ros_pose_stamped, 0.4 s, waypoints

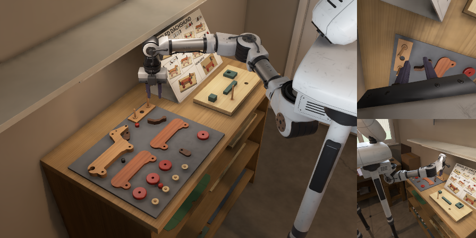R 822 -34 103, -1 0 -100, -87 -49 1, 34. Base. Camera 88 900 956, 42 -64 -64, -84 -54 -1
pose: {position: {x: 0.8222, y: -0.0339, z: 0.1026}, orientation: {x: 0.864, y: -0.504, z: -0.002, w: 0.002}}
gripper: {position: 0.0341}
base: {forward: 0.0000, left: 0.0000, turn_left: 0.000}

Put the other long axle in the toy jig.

pose: {position: {x: 0.8487, y: -0.0146, z: 0.0767}, orientation: {x: 0.864, y: -0.503, z: -0.001, w: 0.002}}
base: {forward: -0.0005, left: 0.0000, turn_left: 0.000}
